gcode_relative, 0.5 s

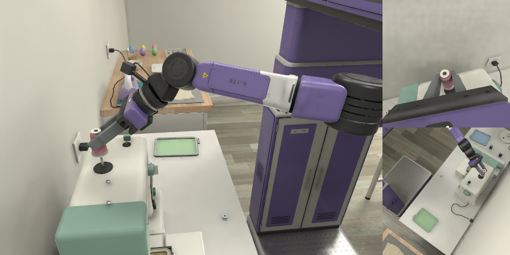R 260 -890 1165, -4 -79 -62, -100 5 1, 31. Camera 866 -735 1537, -86 10 -50, 11 99 0

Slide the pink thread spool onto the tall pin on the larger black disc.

G91 G1 X-0.1 Y0.5 Z-26.2 A0.0 B0.0 C0.0 S0.0
